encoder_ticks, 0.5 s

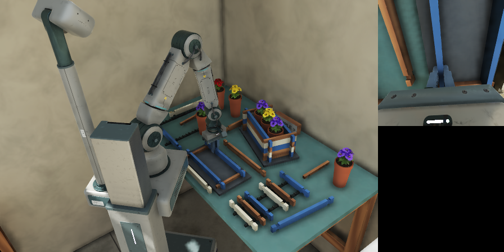R joints 31 38 -7 133 28 10 69, 338 -216 818, 0 0 -100, -72 69 0, 11. Torso joints 556. Base. Camera -936 -495 1913, 77 24 -59, 24 -97 -9
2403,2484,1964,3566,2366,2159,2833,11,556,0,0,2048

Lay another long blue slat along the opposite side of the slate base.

2409,2495,1971,3565,2369,2148,2829,6,556,0,0,2048
